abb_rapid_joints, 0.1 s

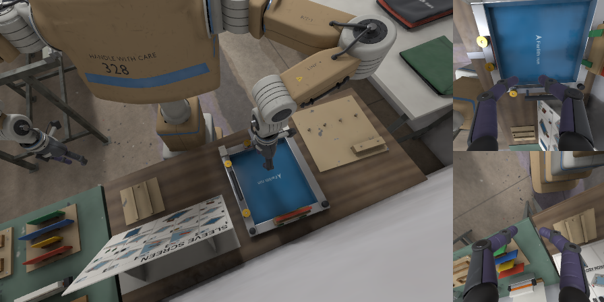R joints 93 54 -98 138 -85 -4 92, 263 -307 162, 0 0 -100, 15 99 0, 37, tips 0 -27 146, 0 26 146. L joints 97 56 -105 130 -81 -3 -1, 289 330 159, 1 1 -100, 96 28 1, 34, tips 0 25 146, 0 -25 147. Torso joints 631. Base. Camera 564 248 836, -41 -5 -91, 4 100 -7
T_ROB_R: MoveAbsJ [92.8,54.2,-98.5,137.9,-84.6,-4.0,92.2], vmax, fine, tool0;
T_ROB_R: g_MoveTo 36.8;
T_ROB_R: Set_thumb [0.0,-27.1,146.0];
T_ROB_R: Set_index [0.0,26.3,146.4];
T_ROB_L: MoveAbsJ [97.5,56.3,-105.1,130.1,-80.7,-3.4,-1.0], vmax, fine, tool0;
T_ROB_L: g_MoveTo 33.5;
T_ROB_L: Set_thumb [0.0,25.2,146.3];
T_ROB_L: Set_index [0.0,-25.0,146.6];
Set_torso [630.7];
Set_base [0.0,0.0,0.0];

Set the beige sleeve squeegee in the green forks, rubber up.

T_ROB_R: g_MoveTo 36.7;
T_ROB_R: Set_thumb [0.0,-27.4,146.2];
T_ROB_R: Set_index [0.0,26.8,147.2];
T_ROB_L: MoveAbsJ [96.8,56.4,-104.6,136.7,-80.8,-4.3,5.5], vmax, fine, tool0;
T_ROB_L: g_MoveTo 33.9;
T_ROB_L: Set_index [0.0,-25.6,146.5];
Set_base [0.0,-0.2,0.0];
